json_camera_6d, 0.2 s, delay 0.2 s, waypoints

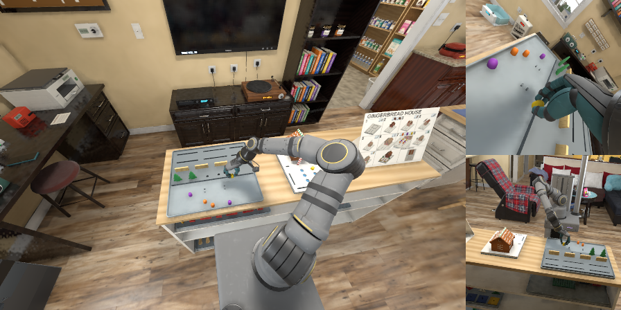R -5 101 777, 1 65 76, -100 7 -6, 10, tips 13 26 104, 20 49 105, 5 49 105. Base. Camera 1555, 0 -65 -76
{"arm": {"position": [-0.005, 0.101, 0.777], "rotation": [0.093, 0.754, -0.650, -0.996, 0.074, -0.057], "gripper": 0.010, "thumb": [0.013, 0.026, 0.104], "index": [0.020, 0.049, 0.105], "middle": [0.005, 0.049, 0.105]}, "base": [0.000, 0.000, 0.000]}

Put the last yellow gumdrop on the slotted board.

{"arm": {"position": [0.040, 0.084, 0.768], "rotation": [-0.210, 0.740, -0.639, -0.976, -0.121, 0.181], "gripper": 0.000, "thumb": [0.014, 0.036, 0.102], "index": [0.019, 0.044, 0.103], "middle": [0.005, 0.045, 0.103]}, "base": [0.000, 0.001, 0.000]}
